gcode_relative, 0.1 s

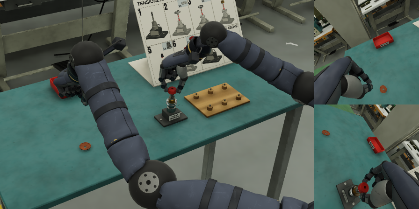R 702 -1 112, 0 0 -100, 91 42 0, 10, tips 11 29 125, 20 64 126, 7 44 71, -9 41 64, -21 41 57. L 736 290 183, 1 -17 -98, -100 0 -1, 0, tips 15 -40 124, 17 -51 125, 7 -44 68, -10 -41 61, -22 -40 55. Base. Camera -95 804 852, 60 -56 -58, -67 -74 3

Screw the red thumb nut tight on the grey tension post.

T1 G91 G1 X0.0 Y0.0 Z0.0 A0.0 B0.0 C0.0 S0.0
T1 M100 (thumb) 1.1 0.1 0.1
T2 G91 G1 X0.0 Y0.0 Z0.0 A0.0 B0.0 C0.0 S0.3
